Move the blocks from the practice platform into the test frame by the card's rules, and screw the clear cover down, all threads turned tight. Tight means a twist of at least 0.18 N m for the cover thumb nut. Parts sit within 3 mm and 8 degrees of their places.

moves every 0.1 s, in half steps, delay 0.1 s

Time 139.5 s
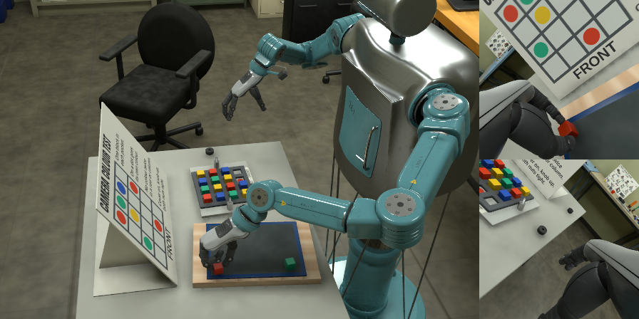C537 R506738629510599503405511471096t515488623i521606624m504606625e565717688 L488745474500600500595500531010t515471624i515436626m506457574e579688452

Lt500496500i501507500
Lt500498499i500504498
Lt501492497i501509496m500500498
Lt501486496i502513495m501500497
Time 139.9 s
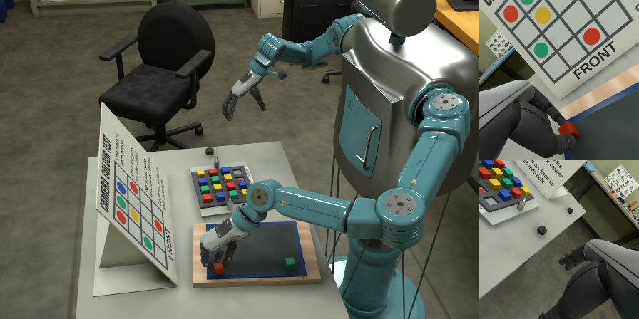C537 R506738629510599503405511471096t515488623i521606624m504606625e565717688 L488745474500600500595500531008t515471624i516439625m506456574e579688452

L500494500t501485496e498490498
L500482500m500500497
L502468510i502513496m500500497
L505456528m500500497
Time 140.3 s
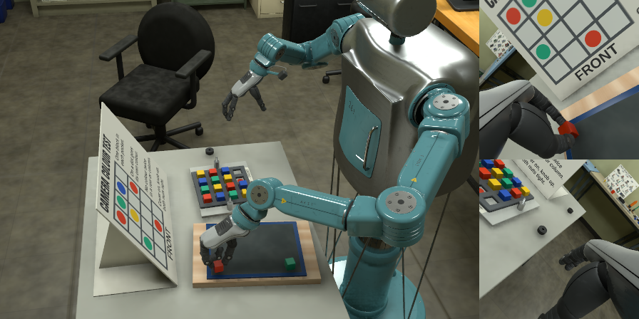C537 R506738629510599503405511471096t515488623i521606624m504606625e565717688 L488742474500600500595500531007t515470624i516439625m506456570e578685451

L508458556m500500497
L511474585500502498500
L514490603500504498500t502486496m500500497
L517498609e460504529
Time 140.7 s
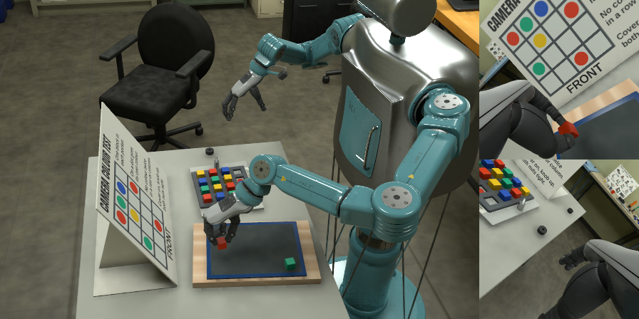C537 R506738629510599503405511471096t515488623i521606624m504606625e565717688 L491736490500600500596500529007t515470624i516439625m507456567e574685454

L517500609502504500500m500500497e457504534
L517500611e454508540
L517502611500504500500e451512547
L517502609500504500500m500499499e450510553
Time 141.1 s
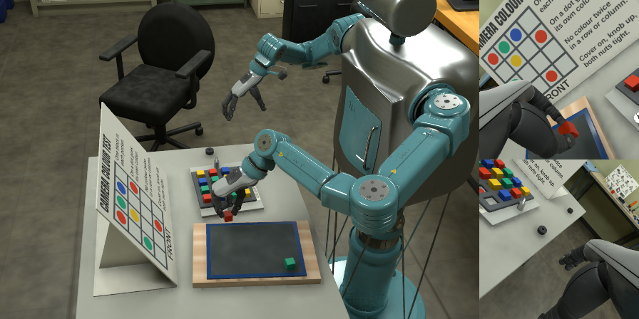C537 R506738629510599503405511471096t515488623i521606624m504606625e565717688 L494736514500600500596500527007t515470624i516439625m507456564e564686463

L517500609500504498500
L517498609500504498500
L515500609500506500500
L515500609
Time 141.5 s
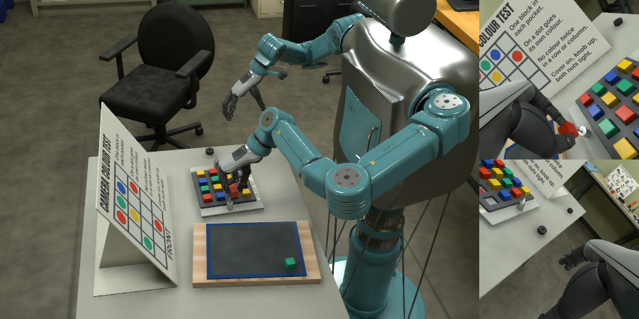C537 R506738629510599503405511471096t515488623i521606624m504606625e565717688 L498736537500600500597500524008t515470624i516439625m507455563e554689476

L517502607500504500500e459506580
L516504601e465502579
L513512585500502500500
L509524563
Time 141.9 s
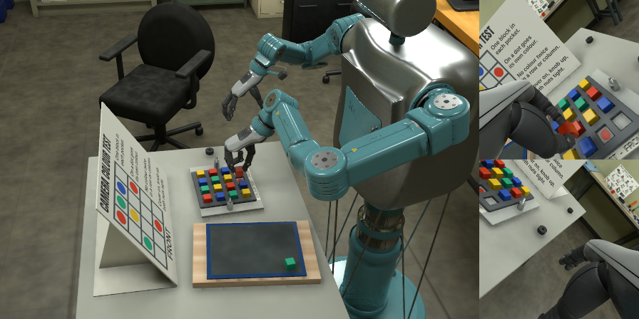C537 R506738629510599503405511471096t515488623i521606624m504606625e564717688 L501737558500600500598500522008t515470624i516439625m507455563e547690493

L507530537502502500500
L503528516
L501518504
hold
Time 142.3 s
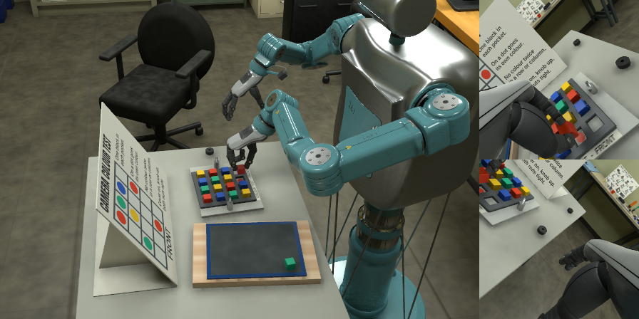C537 R506738629510599503405511471096t515488623i521606624m504606625e565717688 L502742563501600500598499521008t515470624i516439625m507455563e546694497

L500502498
hold
hold
hold
L500508500500498500500
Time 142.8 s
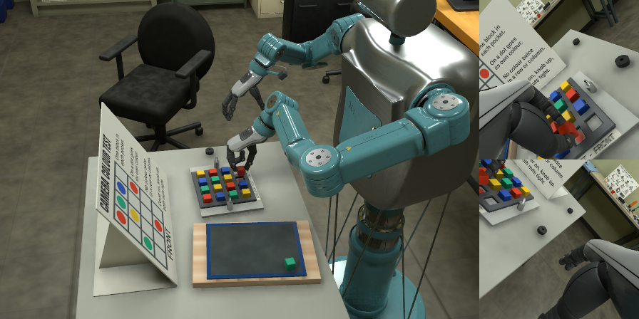C537 R506738629510599503405511471096t515488623i521606624m504606625e565717688 L502742563500600500598499521008t515470624i516439625m507455563e547694497

L498516498
L498520498
L500520500
L500518500
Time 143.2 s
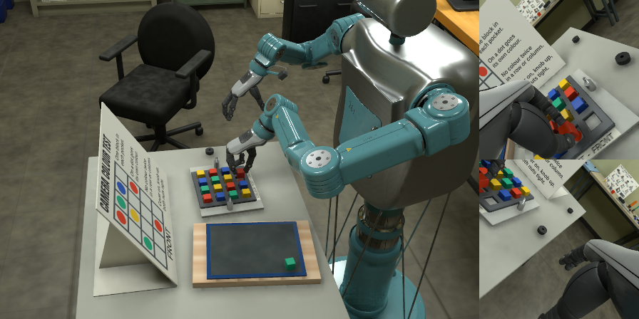C537 R506738629510599503405511471096t515488623i521606624m504606625e565717688 L501746562501600500598499522008t515470624i516439625m507455563e547696497

L500514500
L500508500
hold
hold
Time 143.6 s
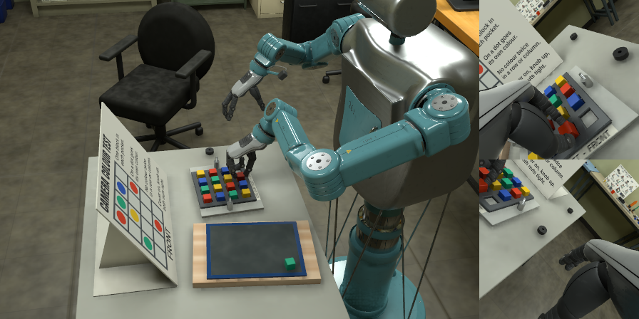C537 R506738629510599503405511471096t515488623i521606624m504606625e565717688 L501748563500600500598499522008t515470624i516439625m507455563e548697498

Lt501490497i501510497
Lt500496499i500503499
Lt500501500i500499500
Lt500501500i500499500
Lt500502500i500499500
Lt500502500i500498500
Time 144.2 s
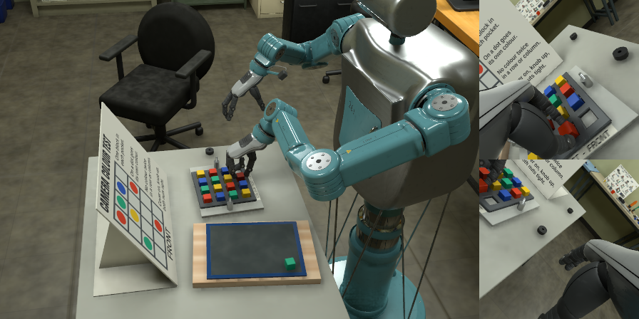C537 R506738629510599503405511471096t515488623i521606624m504606625e565717688 L501748563500600500598499522010t515472624i515437626m507455563e548697498

Lt500503500i500497500
Lt500502500i500498500
Lt501500500
Lt500499500
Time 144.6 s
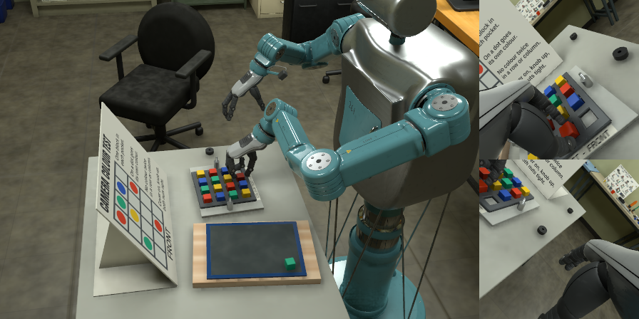C537 R506738629510599503405511471096t515488623i521606624m504606625e565717688 L502748563500600500598500522014t515474624i516436625m507455563e548697498

Li500498500
Lt500499500
L500500500
hold
L500498500i500498500
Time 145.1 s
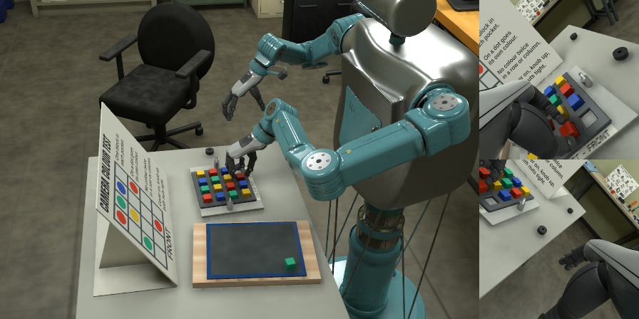C537 R506738629510599503405511471096t515488623i521606624m504606625e565717688 L502748563500600500598500522013t515473624i516435625m507455563e548697498

L500496500
L500494500
L502486500
L502474500i500499500m500501504e493482497
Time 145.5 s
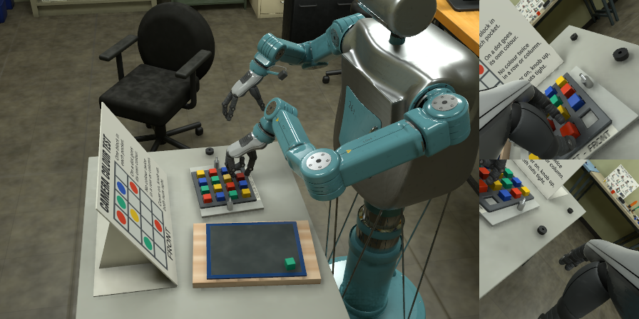C537 R506738629510599503405511471096t515488623i521606624m504606625e565717688 L502747563500600500598499522013t515473624i516434625m507455563e547696497

L503456493m500500506e492472489
L508444478t500501500m500500506e498470476
L519454446m500500506e511478447
L532476417m500501504e528490418
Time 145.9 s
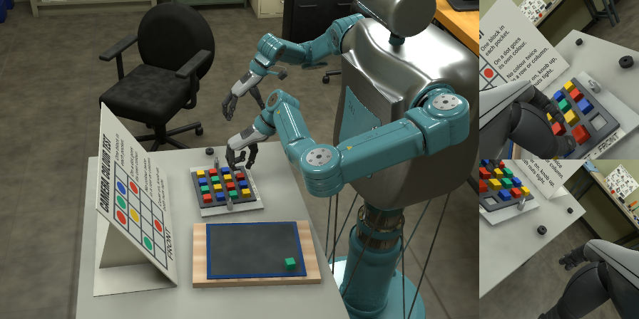C537 R506738629510599503405511471096t515488623i521606624m504606625e565717688 L503737559500600501598500522014t515473624i516433625m507456569e547691491

L538492402m499501503e540494406
L539498398e550494404
L539500398500498498500m500500502e559494407
L539500398e568492411
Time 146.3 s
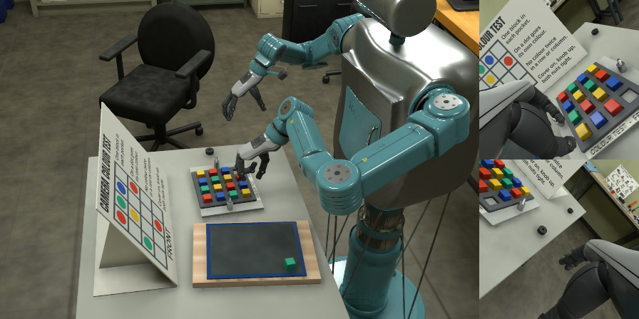C537 R506738629510599503405511471096t515488623i521606624m504606625e565717688 L511735539500600501597500522014t515474624i516433625m506457573e558690471

L537500400i499500500e577488416
L537500400498500500500e584484421
L539500398e593482425
L539500398e602480432
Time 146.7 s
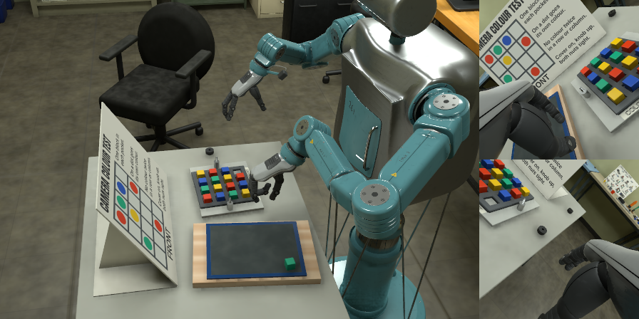C537 R506738629510599503405511470096t515488623i521606624m504606625e565717688 L519735517500600500597500523014t515474624i515432625m507457574e576687453

L537500398e607476441
L537500400500498500500e611474450
L538500404e609474463
L533500411e601474474
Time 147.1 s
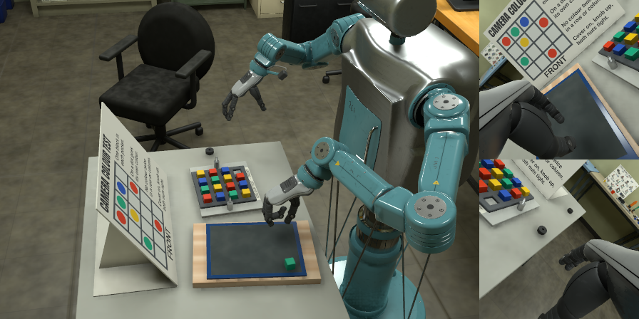C537 R506738629510599503405511470096t515488623i521606624m504606625e565717688 L527735496500600500597500524014t515474624i515432625m507457574e599682442

L528500426e582476484
L522500441
L515500459
L510500474
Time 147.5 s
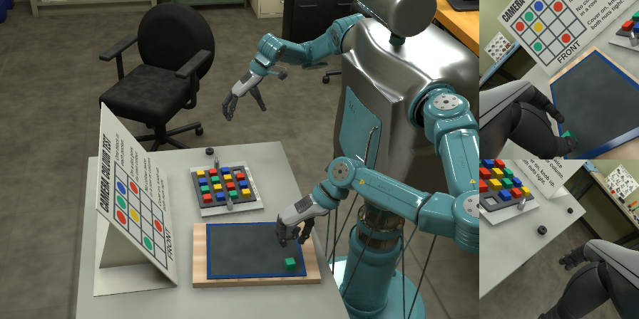C537 R506738629510599503405511471096t515488623i521606624m504606625e565717688 L533735481500600500597500524014t515474624i515432625m507457574e614677440

L504502487
L501500496
L500500500
hold
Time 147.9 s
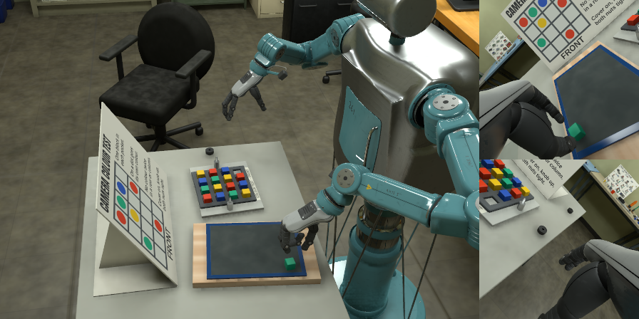C537 R506738629510599503405511471096t515488623i521606624m504606625e564717688 L534735479500600500597500524014t515474624i515432625m507457574e616677440

L498502500t500502500i500498500
L491514497
L485526495500498500500
L485534495
L491534495
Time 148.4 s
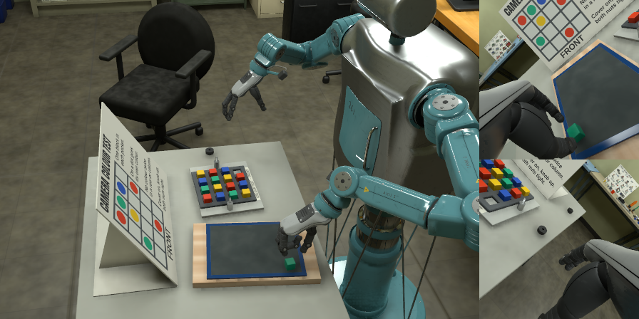C537 R506738629510599503405511471096t515488623i521606624m504606625e564717688 L532739478500600500597500525017t515475624i515431625m507457574e613679440

L498530498
L500522500
L500512502
hold
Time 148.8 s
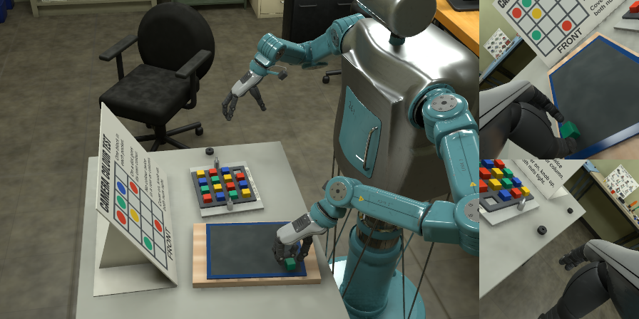C537 R506738629510599503405511471096t515488623i521606624m504606625e564717688 L531745477500600500597500525017t515475624i515431625m507457575e612681440

L500500500
hold
Lt500498500i500503500
Lt500496500i500505500
Lt500496500i500505500
Lt500496500i500505500
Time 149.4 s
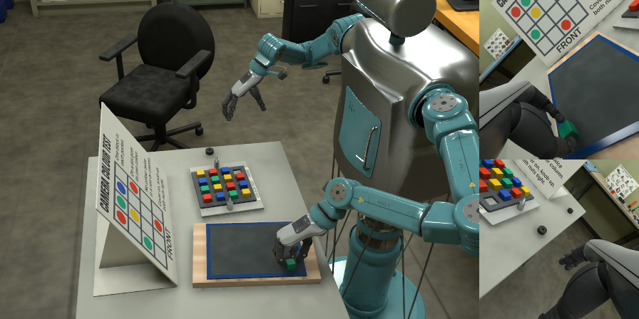C537 R506738629510599503405511471096t515488623i521606624m504606625e564717688 L531745478500600500597500525013t515473624i515434625m507457574e612681440

Lt500497500i500505500
Lt500497500i501505500
Lt500499500i500503499
Lt500493498i501507497m500500498
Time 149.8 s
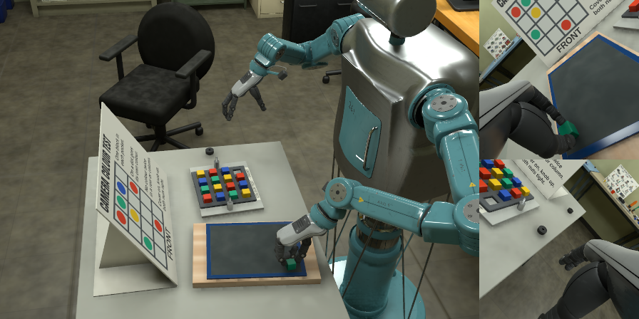C537 R506738629510599503405511471096t515488623i521606624m504606625e564717688 L531745478500600500597500525009t515471624i515438626m507457574e612681440

Lt501487496i502512495m500500497
Lt501486496i502512496m500500497
L500498500i502512496m500500497
L500490500m500500497
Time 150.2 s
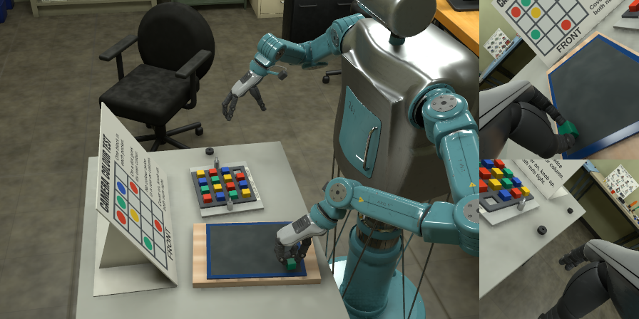C537 R506738629510599503405511471096t515488623i521606624m504606625e564717688 L531745478500600500597500525007t515470624i516439625m507457572e612681440

L498478502m500500497
L495462517m500500497
L488454535
L477466565m500500497
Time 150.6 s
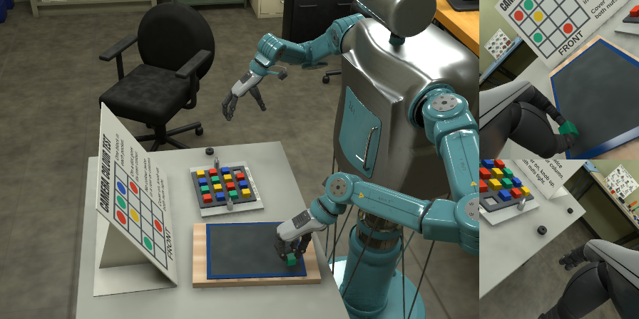C537 R506738629510599503405511471096t515488623i521606624m504606625e564717688 L530739480500600500597500525007t515470624i516439625m507456568e610680440

L471484588e406516518
L467494601m500500497e391520529
L465498603500502500500e389524540
L465502603e391526551
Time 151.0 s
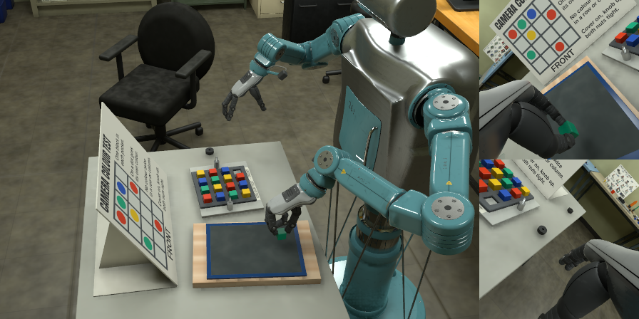C537 R506738629510599503405511471096t515488623i521606624m504606625e565717688 L524735498500600500597500524007t515470624i516439625m507456565e589684446

L465502602t502487496m500499498e395522561
L465500603e400520568
L467498603500502500500e407518575
L467500603e415514582
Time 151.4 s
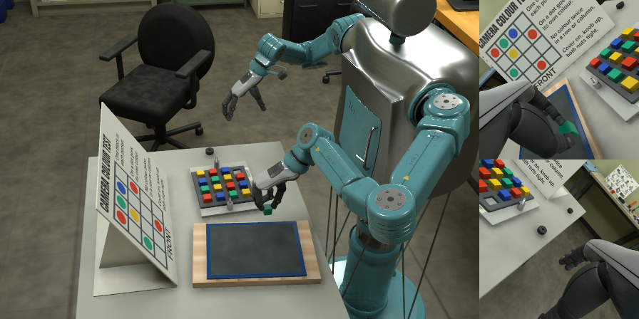C537 R506738629510599503405511471096t515488623i521606624m504606625e565717688 L517736520500600500597500524007t516469624i516439625m507455562e567688460

L467500601
L467500601
L465500603500502502500
L465500603e448502598
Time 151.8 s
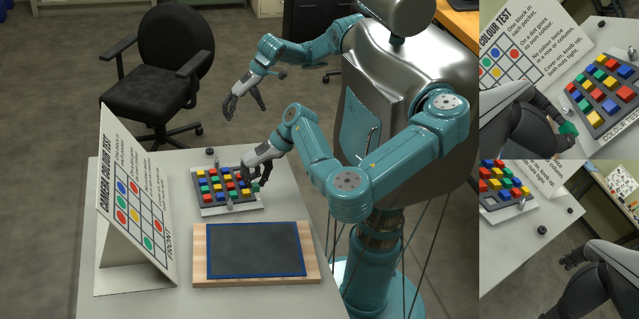C537 R506738629510599503405511471096t515488623i521606624m504606625e564717688 L509736542500600500597500523007t516469624i516439625m507455562e553691480

L467500601e456496597
L468502597e465498593
L471508588500502500500e477502587
L477518567e487506567
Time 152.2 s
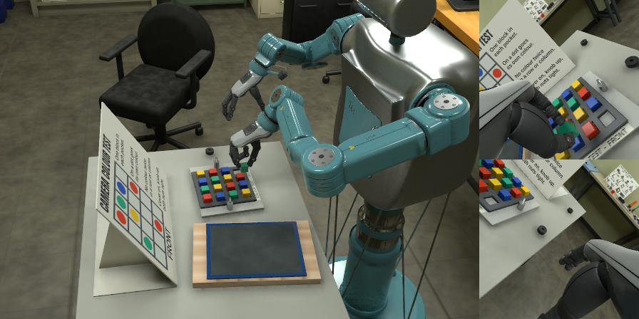C537 R506738629510599503405511471096t515488623i521606624m504606625e564717688 L502736563500600500597500522007t516469624i516439625m507455562e545691500

L486528545
L494528523
L497522507
L500512500
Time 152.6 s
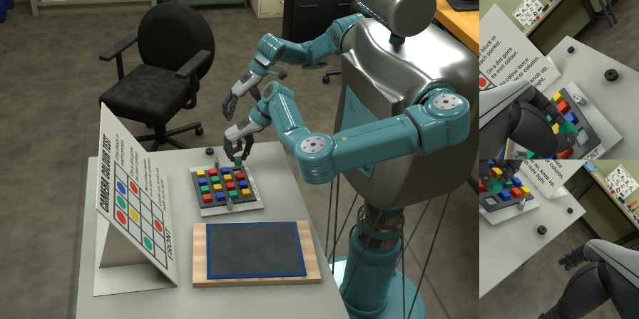C537 R506738629510599503405511471096t515488623i521606624m504606625e565717688 L500741572500600499598500522007t516469624i516439625m507455562e544693507

hold
hold
hold
L498508498
L498518498502498498500
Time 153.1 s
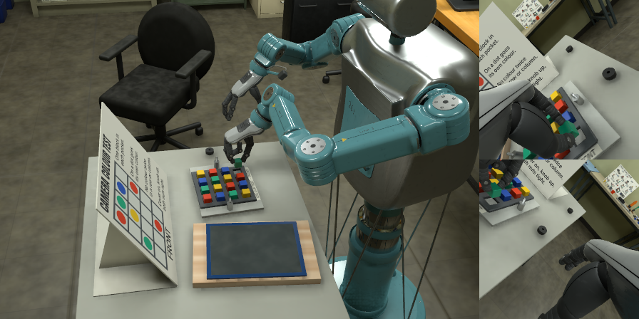C537 R506738629510599503405511471096t515488623i521606624m504606625e565717688 L500742572500600500598500522007t516469624i516439625m507455562e545694506

L500522498
L500520500
L500518500
L500516500
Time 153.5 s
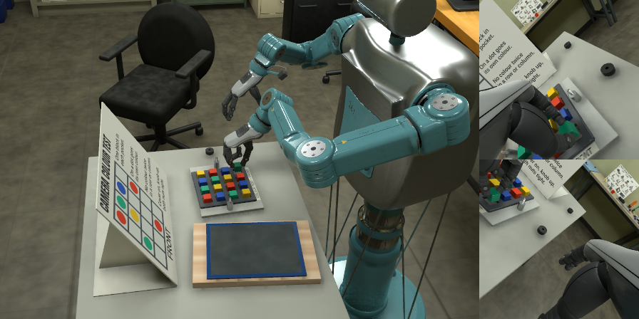C537 R506738629510599503405511471096t515488623i521606624m504606625e565717688 L499747571501600500597499523007t516469624i516439625m507455562e545696507

hold
hold
hold
Lt500493498i501506498
Lt501500500i500501500
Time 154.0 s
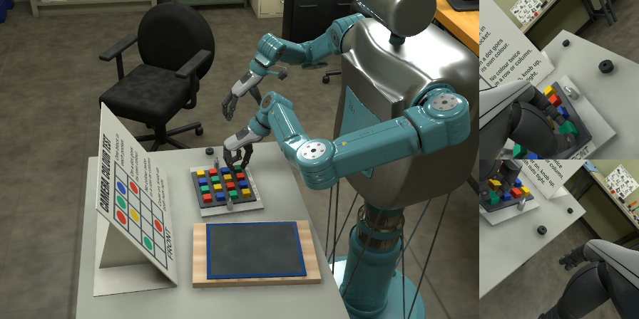C537 R506738629510599503405511471096t515488623i521606624m504606625e565717688 L499748571501600500597499523008t516470624i516439625m507455562e546696507

Lt500501500i500499500
Lt500502500i500499500
Lt500502500i500498500
Lt500502500i500497500
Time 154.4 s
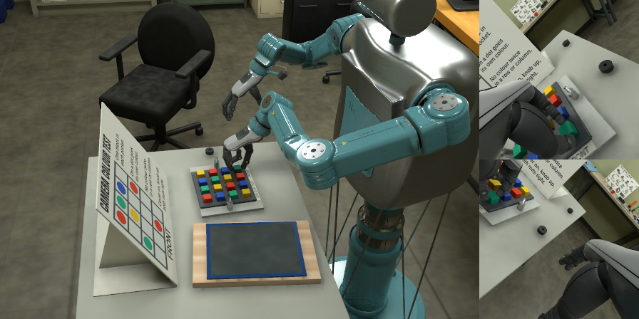C537 R506738629510599503405511471096t515488623i521606624m504606625e565717688 L499748571501600500597499523011t516472624i515437625m507455562e546696507

Lt500502500
Lt500501500
Li500497500
hold
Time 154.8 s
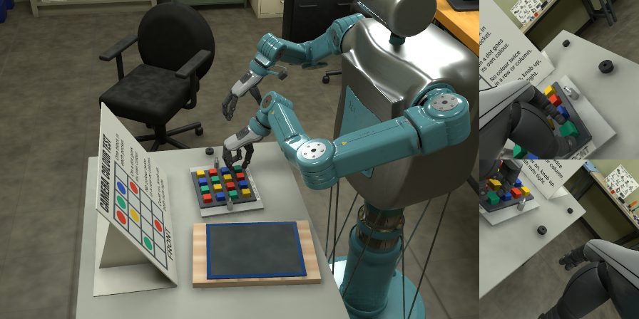C537 R506738629510599503405511471096t515488623i521606624m504606625e565717688 L500748571501600500597499523013t516474624i516435625m507455562e546696507

hold
L500500500
L502500500
Li500497501
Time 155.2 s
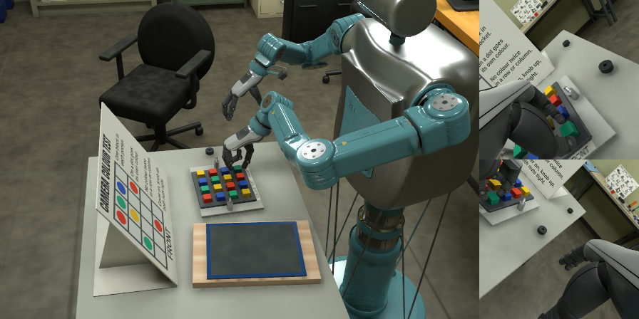C537 R506738629510599503405511471096t515488623i521606624m504606625e565717688 L500748571501600500597499523014t516474624i516434624m507455562e546696507

L502498500
L500496500
L500490500
L500482502i500501500
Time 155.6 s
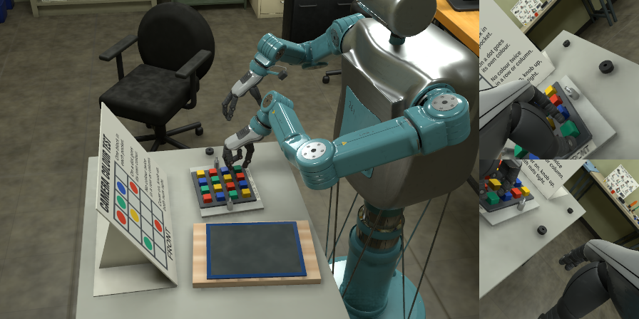C537 R506738629510599503405511471096t515488623i521606624m504606625e565717688 L500747571501600500597499523015t516474624i516432625m507455562e546696506

L500468502i500501500m500501503
L500456502t500501500i499500500m500501506e492472499
L500456500
L498466498i500499500m499500506
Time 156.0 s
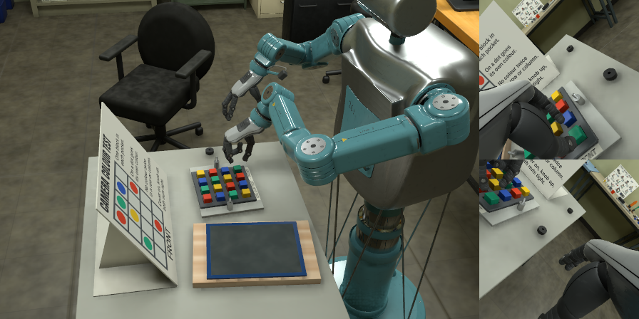C537 R506738629510599503405511471096t515488623i521606624m504606625e565716688 L500739572501600500597499523015t516474624i515433625m507456567e544691506

L496480499i500499500m499500502
Lm500500502
Lm500500502
hold
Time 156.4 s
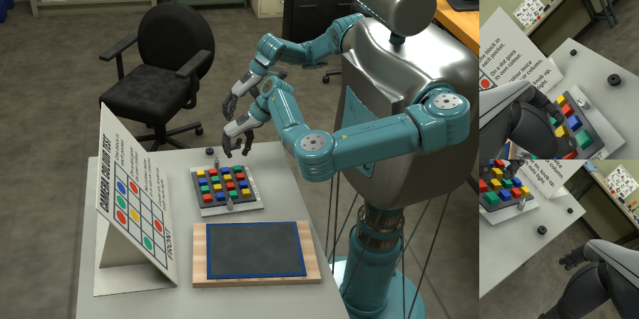C537 R506738629510599503405511471096t515488623i521606624m504606625e565717688 L499736571501600500597499523015t516474624i515431625m506457571e544690506

Lm500500502
Lt499502500i500498500m500500502
Lt499509502i500489502m499499513
Lt499522502i503478502m498491533
Lt500531499i507471499m499463547
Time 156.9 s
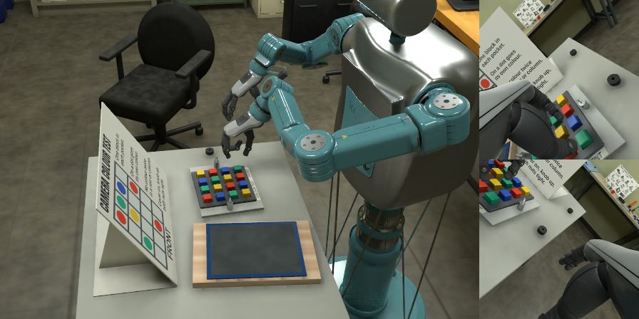C537 R506738629510599503405511471096t515488623i521606624m504606625e565717688 L499736571501600500597499523032t515484626i516419627m506456588e544690506

Lt501527498i506479498m499442538
Lt501517497i506486497m502455517
Lm502474501
Lm501488499
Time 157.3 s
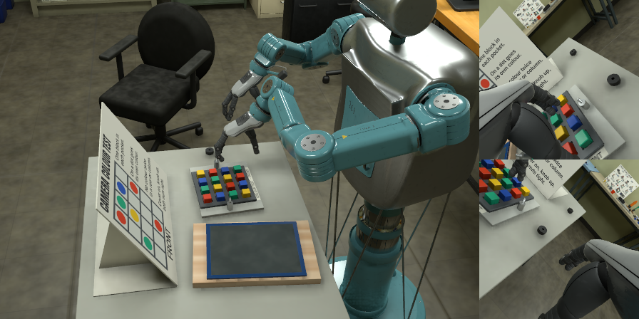C537 R506738629510599503405511471096t515488623i521606624m504606625e565717688 L499736571501600500597499523096t515511623i523397625m506401625e544690506

Lt500501500
Li500497499
hold
hold
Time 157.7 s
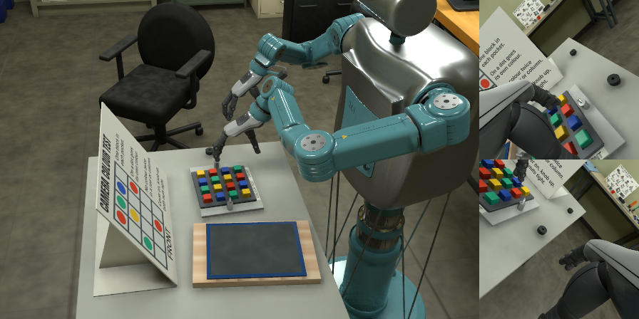C537 R506738629510599503405511471096t515488623i521606624m504606625e565717688 L499736571501600500597499523096t515513623i524395625m506394625e544690506

L504500487t500495501i500506501m500505500
L507500472t500490501i500512501m500511500
L511500447t500488501i500511500m500512500
L515500424t500487500i500507499m500512500
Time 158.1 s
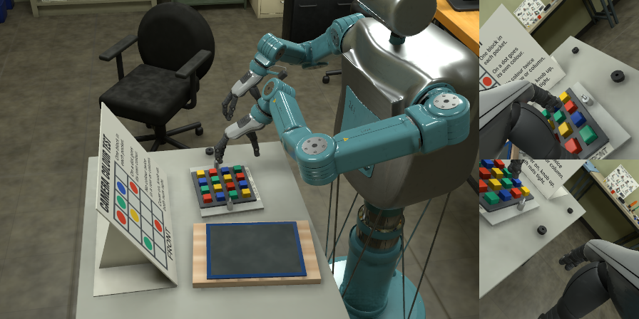C537 R506738629510599503405511471096t515488623i521606624m504606625e565717688 L501736566501600500597499522082t516503624i524407626m506404625e545691500

L520500403500502500500t500487500i500507499m500512500e526496406
L522500391t500487500i500511500m500512500e537490396
L523500386500504500500t500487500i500511500m500512500
L523500386t500489500i500512500m500512500
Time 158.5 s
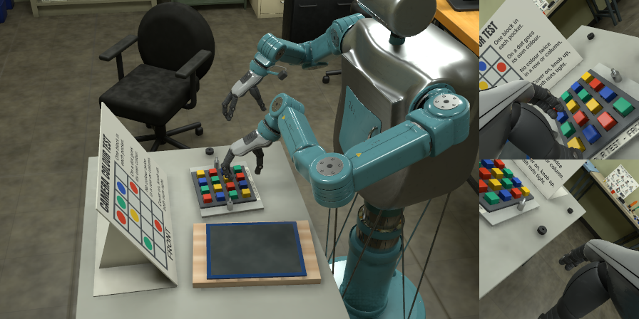C537 R506738629510599503405511471096t515488623i521606624m504606625e565717688 L505736544500600501598500521053t515487624i524418626m506419625e553690478

L523500386498502498500t500490500i500512500m500512500
L523498386498502498500t500491500i500511500m501505500
L525500388500504500500t500498500i500506500m501505500e583480415
L525500386500504500500t500497500i500503500m500504500e590476419
